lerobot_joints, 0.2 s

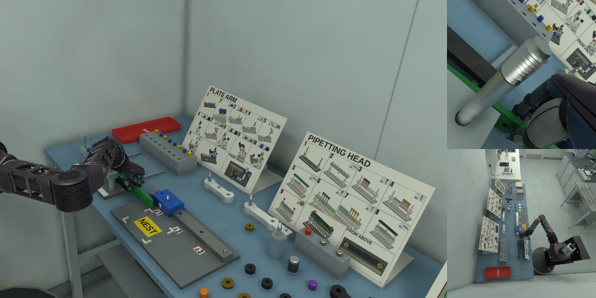R joints 124 77 -124 128 64 -65 61, 447 -276 34, 0 0 -100, 100 -7 0, 6, tips 13 28 105, 21 45 107, 6 46 105, -8 34 56, -18 33 50. Torso joints 531. Base. Camera -198 -1293 800, 65 61 -45, 71 -70 7
{"j1.pos": 124.1, "j2.pos": 76.7, "j3.pos": -123.6, "j4.pos": 128.1, "j5.pos": 63.5, "j6.pos": -65.0, "j7.pos": 61.4, "grip.pos": 7, "thumb_x.pos": 12.6, "thumb_y.pos": 27.5, "thumb_z.pos": 104.7, "index_x.pos": 20.8, "index_y.pos": 45.3, "index_z.pos": 106.5, "middle_x.pos": 5.5, "middle_y.pos": 46.3, "middle_z.pos": 104.9, "ring_x.pos": -8.1, "ring_y.pos": 34.0, "ring_z.pos": 55.6, "little_x.pos": -18.1, "little_y.pos": 32.9, "little_z.pos": 49.6, "t1.pos": 531.2, "forward.pos": 0.0, "left.pos": 0.0, "turn_left.pos": 0.0}

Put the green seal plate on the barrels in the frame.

{"j1.pos": 125.0, "j2.pos": 77.0, "j3.pos": -122.9, "j4.pos": 127.9, "j5.pos": 65.3, "j6.pos": -65.6, "j7.pos": 59.8, "grip.pos": 0, "thumb_x.pos": 13.6, "thumb_y.pos": 43.5, "thumb_z.pos": 100.7, "index_x.pos": 18.8, "index_y.pos": 42.3, "index_z.pos": 103.5, "middle_x.pos": 4.5, "middle_y.pos": 38.3, "middle_z.pos": 102.9, "ring_x.pos": -8.1, "ring_y.pos": 34.0, "ring_z.pos": 53.6, "little_x.pos": -17.1, "little_y.pos": 32.9, "little_z.pos": 47.6, "t1.pos": 531.2, "forward.pos": 0.0, "left.pos": 0.0, "turn_left.pos": 0.0}
